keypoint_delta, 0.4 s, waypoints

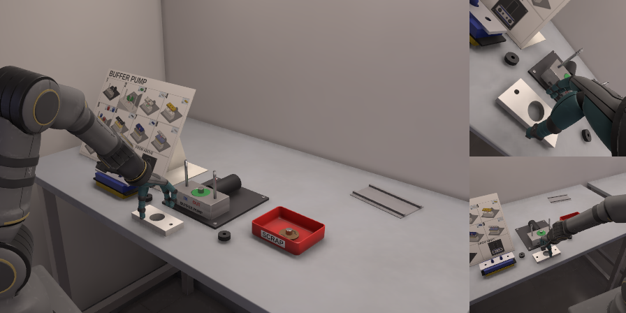R -194 568 1038, 0 100 0, 67 0 74, 70, tips 13 -2 104, 18 81 105, 3 81 105. Base. Camera 1459, 0 38 92, 100 0 0

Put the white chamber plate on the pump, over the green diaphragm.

R499522500503500504497500497t500501500i500500499m500500500 B500500500
